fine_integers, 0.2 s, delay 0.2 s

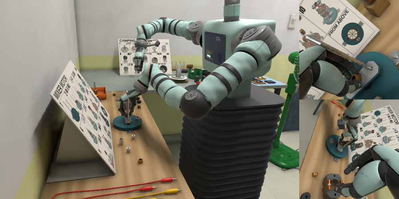R 399 -190 187, 0 0 -100, 47 88 0, 12, tips 13 22 105, 13 56 106, 6 37 62. L 487 32 52, -1 6 -100, -100 0 1, 9, tips 13 -29 104, 21 -50 105, 5 -50 105. Base. Camera 591 884 452, -21 -91 -36, -98 21 4
39949,-19040,18718,7597,30468,-24,1202,1270,2182,10491,1319,5624,10572,563,3665,6211,48729,3159,5202,-21948,21914,807,876,1342,-2890,10421,2069,-5007,10497,529,-5045,10521,0,0,0

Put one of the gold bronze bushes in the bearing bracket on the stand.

39949,-19045,18715,7597,30465,-27,1197,1258,2192,10491,1317,5618,10569,562,3668,6225,48826,2966,5205,-21947,21920,807,0,1396,-3759,10167,1899,-4597,10446,520,-4715,10395,0,1,2
